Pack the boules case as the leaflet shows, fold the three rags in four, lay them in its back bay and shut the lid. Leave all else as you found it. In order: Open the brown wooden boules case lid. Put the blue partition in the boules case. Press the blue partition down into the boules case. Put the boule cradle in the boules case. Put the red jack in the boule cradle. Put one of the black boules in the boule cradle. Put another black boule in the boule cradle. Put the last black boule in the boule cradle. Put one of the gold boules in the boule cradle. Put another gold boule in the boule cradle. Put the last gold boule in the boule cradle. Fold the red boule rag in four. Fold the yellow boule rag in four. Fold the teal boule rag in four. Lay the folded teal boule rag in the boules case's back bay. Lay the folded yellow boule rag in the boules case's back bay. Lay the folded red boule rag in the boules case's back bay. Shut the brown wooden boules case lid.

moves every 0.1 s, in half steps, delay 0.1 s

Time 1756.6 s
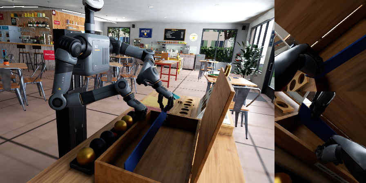C516 R512607473503600500591498459000t537564602i525543564m506540565r487537560e403584474 L546593486503600499409503541000t516460623i524444625m506443624r487443620e525525587

L539516484i498522489m500512495r500503499
Rt497501500 L507512495
L472510510e500502517
L501508497i498520490m500510495r500502500e501496502
L532506484i498522490m500512495r500503499e500496483
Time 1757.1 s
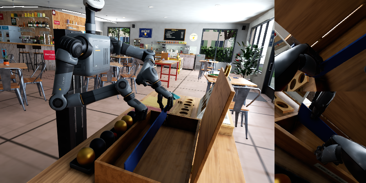C516 R512607473502600500591498459000t537563602i525543564m506540565r487537560e403584474 L546594485502600500409502541000t515461623i524445624m506445624r487444620e525525586

Rt497502500 L504506499i498520491m500510496e499502498
Rt498500501 L472506512m500508496r500502499e500504517
Rt499500501 L500508500i498521489m500511494e500500506
L533506486i498523489m500513494r500504499e500498483
L504506499i498521490m500511495r500503499e499502498
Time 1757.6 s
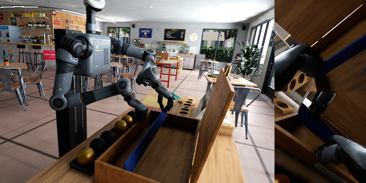C516 R512607473503600500591498459000t537565601i525543564m506540565r487537560e403584474 L547594485502600500409502541000t515463623i524447624m506446624r487445620e525525585

Rt499500501 L472504512e500502517
L502506499t506465482i498521489m500511494r500503499e499502504
L534508488i498523489m500513493r500505498e500500483
L506508500t507467482i498521490m500511495r500503499e499502498
L476508515t507464481i498519490m500509495r500502499e500502517
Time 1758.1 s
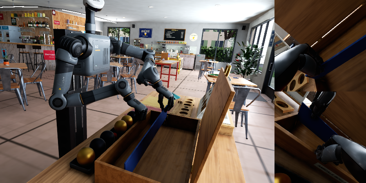C516 R512607473503600500591497459000t538566600i525544564m506540565r487537560e403584474 L546593485502600500409502541000t515461623i524445625m506445624r487445620e525525586

L506508500t506466482i498521489m500511494r500503499e499502504
L537508485e500500481
L505504496t507466482i498521491m500511496r500503499e500500494
Rt498500502 L470504511i498518491m500509496r500502499e500502517
Rt499499502 L501508497t507465482i498521489m500511494r500503499e501500502
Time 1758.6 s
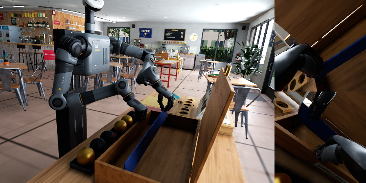C516 R512607473503600500591498459000t538564602i525543564m506540565r487537560e403584474 L545593486503600500409503540000t515459622i524443625m506443625r486442621e525525587

Rt498501500 L536510483i498523489m500513494r500504498
L509508495t507466482i498521490m500511495r500503499
L476510511
Rt498499502 L504514499t507464482i498520490m500510494r500502500
L537516485e500500481
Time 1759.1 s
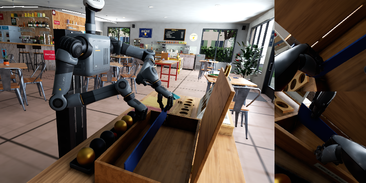C516 R512607473502600500591498459000t538563602i525543564m506540565r487537560e403584474 L546593485502600500409502541000t515461623i524445625m506444624r487443620e525526587

Rt498502501 L504514501t507466482i498520491m500510496r500503499e499500498
L470514517t508462481i499518491m500508496r500502499e499502522
L501514502t507464482i498520490m500510495r500503499e500500506
Rt497501501 L533514486t507467482i498523489m500513494r500505498
L506512498i498521490m500511495r500503499
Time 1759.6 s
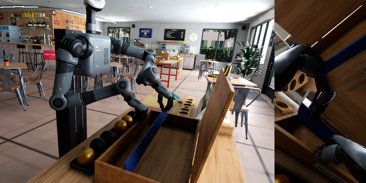C516 R512607473503600500591497459000t537566601i525543564m506540565r487537560e403584474 L547593485502600500409502541000t515463624i524447624m506446624r487446620e525525585

Rt498499501 L474514511r500502499
L506514498t507465482i498521489m500511494r500503499
L539516484e500498481
L511514496t507466482i498520491m500510496r500503499
L479514512i499518491m500508496r500502499
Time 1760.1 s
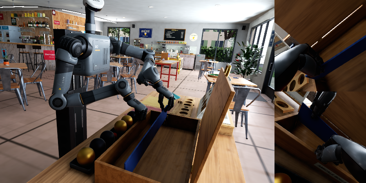C516 R511607473503600500591497459000t537565601i525543564m506540565r487537560e403584474 L546593485502600500409502541000t515463624i524448624m506447624r487446620e525525585

L508516497
L541516483
L509510497e501498496
L475508513e501496521
L506508500e500498506
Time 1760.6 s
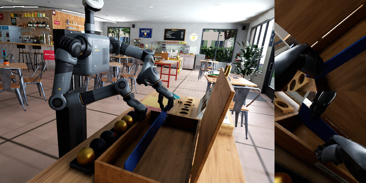C516 R512607473503600500591498459000t538564602i525543564m506540565r487537560e403584474 L546593485503600499409503540000t515461623i524445625m506444624r487444620e525525587

Rt497501501 L538510486e499500485
Rt497502501 L509508501i498519491m500509496r500502500e500500500
Rt498500502 L471506521
L483504512i498520490m500510495r500502499
L506502500i498523489m500513494
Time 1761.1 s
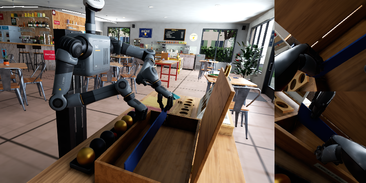C516 R512607472503600500591498459000t538563603i525543564m506540565r487537560e403584474 L545593486503600499409503541000t515458622i524442626m506442625r486442621e525525588

R496526499 L512502498
L511502500i498522489m500512494r500504499
L509502501
hold
Rt497500501 L509502501
L518502496
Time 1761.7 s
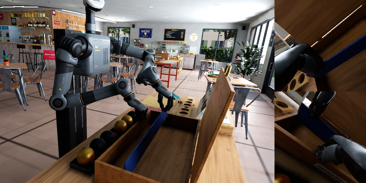C516 R512607473503600500591498459000t537565602i525543564m506540565r487537560e403584474 L546593485502600500409502541000t515460623i524444625m506444625r487443621e525525587

L527502492
L533502490t507465481i498519491m500509496
L538502488t507464481i498520490m500510495r500504498
Rt499499501 L536502489
Rt500499501 L533504492i499515492
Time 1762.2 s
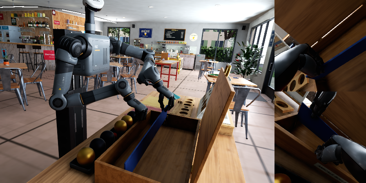C516 R512607473503600500591497458000t537566601i525544564m506540565r487537560e403584474 L548593484501600500409501541000t514467624i524451622m506450622r487448619e525525585

Lt508458480
Lm500504498
Rt499498502 L526504495
L509504501e501494504
L490504508
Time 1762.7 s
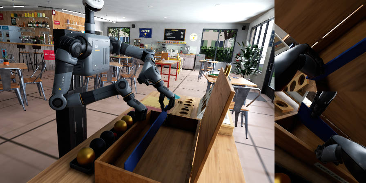C516 R512607473503600500591498458000t538566600i525544564m506540565r487537560e403584474 L548593484501600500409501541000t514468624i524452622m506451622r487449619e525525585

Rt498498502 L477504513t508459480i499515492m500505497
Rt498499502 L469506515t507463481i498519490m500509495
L473506514t507466483i498522489
Lt507467482i498523489m500513494r500505498
hold
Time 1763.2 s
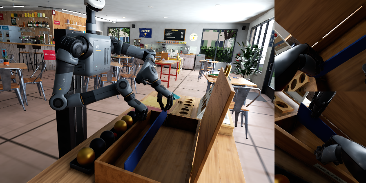C516 R512607472502600501591498459000t538563602i525543564m506540565r487537560e403584474 L545592486503600499409503541000t515458622i524442626m506441625r486441621e525525588

Rt498501501 L483510511
Rt498501501 L490510508
L528514490
Rt498501501 L558518477e499500468
L519522495e499502492
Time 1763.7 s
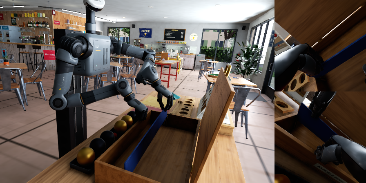C516 R512607473503600500591498459000t537565601i525543564m506540565r487537560e403584474 L546592485502600499409502541000t514463623i524447624m506446624r487445620e525525585

L478522514i499516492e500504517
R504524494 L508520499i499517491
R501526496 L546520481
L515514495i498519491m500509496
L479512512i499514493
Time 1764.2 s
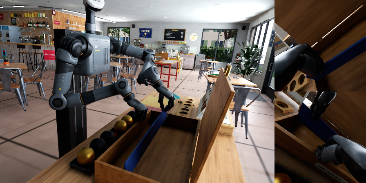C516 R511607473503600499591497459000t537566601i525543564m506540565r487537560e403584474 L548593484501600500409501541000t514468624i524452622m506451622r487447619e525526585

L511510494i499516492e500498500
Rt497501502 L547510477t507465482i498521489m500511494r500502499e499496475
Rt497501501 L516508492t508462481i499517491m500508496e500500494
L481510511t509457480m500504498e500502519
L508514499t509459481i499514492e499504504
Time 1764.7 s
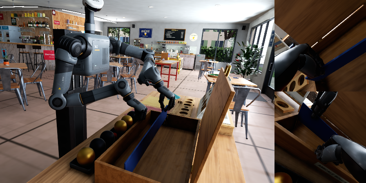C516 R512607473503600500591497459000t537565602i525544564m506540565r487537560e403584474 L547593484502600500409502540000t513466624i524450623m506450622r487448619e525525586

L543516484t508464482i498520489m500510495r500501500e498502484
R499526496 L509514501t509461481i499517492m500507497r500501500e499504498
L473514518t509458480i499513493e500506523
L505516502t508460481i499516491m500506496e499506509
L543518484t508464481i498519490m500509495e499502479
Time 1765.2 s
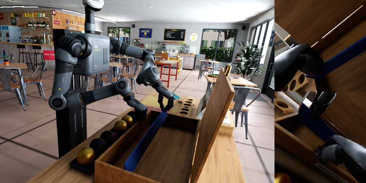C516 R512607473503600500591498459000t537563602i525543564m506540565r487537560e403584474 L546593485503600499409503541000t514461623i524446624m506445624r487444620e525525586

L513516500
L476518515i499515492m500506497
L508520499t507462481i499518491m500508496r500501500
L546520481i498520491m500510496r500503499e499500479
L513512495e500498494
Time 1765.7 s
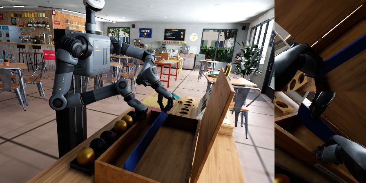C516 R512607473503600500591497459000t537564602i525543564m506540565r487537560e403584474 L547594485502600499409502541000t514465624i524449623m506448623r487446620e525526584

L475508513t508459480r500502500e500502519
L507508502t508461481i499517491m500507496e500502506
L544510486t507466483i498522489m500512494r500504498e500496487
L511508502t508463481i499518491m500508496r500503499
Rt498500501 L473510518m500505497r500502500
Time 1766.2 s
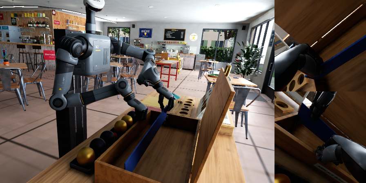C516 R511607473503600500591497459000t537565601i525544564m506540565r487537560e403584474 L548594484501600500409501541000t514468624i524452623m506451622r487449619e525525585

L502510499t507461481i499517490m500507496
L539510478i498520490m500510495
L507508489i498519491m500509496e500500487
L472508506t508460480r500504499e500500513
L505510492t508462481i499518491m500508496r500504498e500498500
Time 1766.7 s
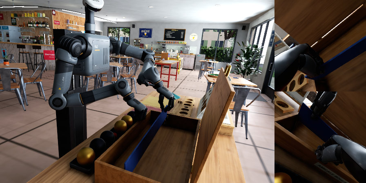C516 R512607473503600500591497459000t537564602i525544564m506540565r487537560e403584474 L546594485503600500409502540000t514463624i524447624m506447623r487446621e525525586

L541510477t508466483i498522489m500512494r501508497
L508506493t509463481i499518491m500509496r500505498
Rt499501501 L473506508
L504508494i499516491r500504498
L539508478t508465482i498521489m500511494e500496477
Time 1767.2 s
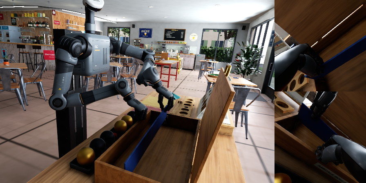C516 R512607473503600500591498459000t537564602i525543564m506540565r487537560e403584474 L546593485503600500409503540000t513463623i524447624m506446623r487446621e525526585

L509506495m500510495e501496496
L475504513t510459480i499514492m500505497r500502499e501498521
Rt498500501 L508506499t509460481i499515492r500503499e501496508
L544508482t508464483i498520490m500510495
L513508495t509462481i499517492m500507497r500504498
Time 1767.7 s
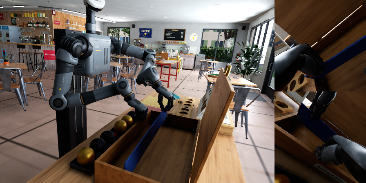C516 R512607473503600500591498459000t537565602i525543564m506540565r487537560e403584474 L547593484501600500409501541000t512466624i524450623m506449622r487449620e525525584

Rt499500501 L480508509t510458480r500502499
L512508498i499515491m500505497r500503499
L548506485t508463482i498519489m500509495e500494483
Rt498501500 L511504500t509461481i499516492m500507497r500503499e501496497
L473506518t509457480m500503499r500502499e501500521
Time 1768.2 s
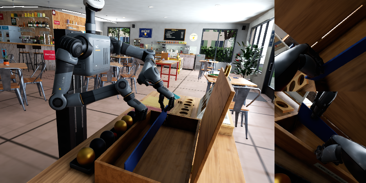C516 R511607473503600500591497459000t537566601i525544564m506540565r487537560e403584474 L548593484501600500409501541000t513470625i523454621m506453620r487452619e525525584

L503512503t508459480i499515492m500505497r500503499
L541518485t507464482i498520489m500510495r501507497
L512518498t508462480i499518491m500508496r500505498
Rt498500502 L476516511i499514493r500503499e499506515
L509516497t508460481i499516492m500506497r500504498e500498500
